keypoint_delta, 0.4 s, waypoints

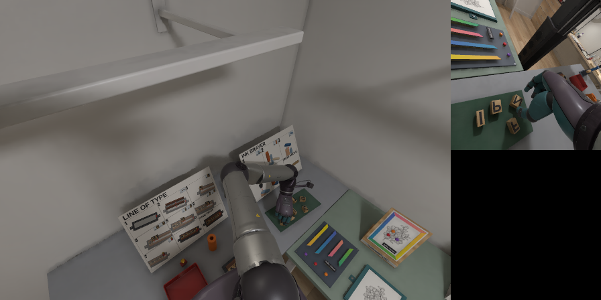R 288 907 478, 0 100 0, -17 0 -99, 25, tips 15 19 124, 15 75 126, 6 43 74, -10 40 66, -21 40 60. Base. Camera 968, 0 69 73, 100 0 0

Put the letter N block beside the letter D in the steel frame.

R499530502501500503500500495t500500500i500500500m500500500r500500499l500500500 B500500500
